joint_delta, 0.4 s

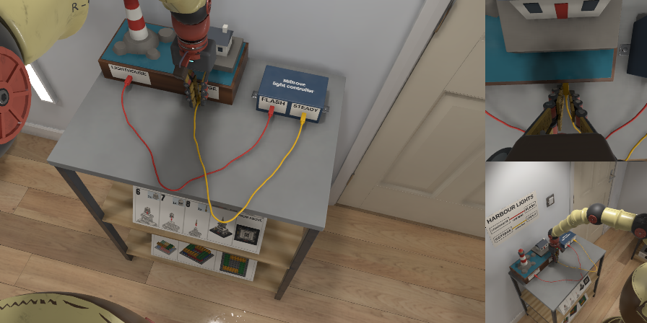R joints -25 59 28 54 0 40 5, 683 303 46, -1 0 -100, 34 -94 0, 11. Torso joints 419. Base. Camera 196 -127 789, 45 26 -85, 55 -83 3

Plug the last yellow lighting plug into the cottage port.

R500514489482495504504489 B500500500
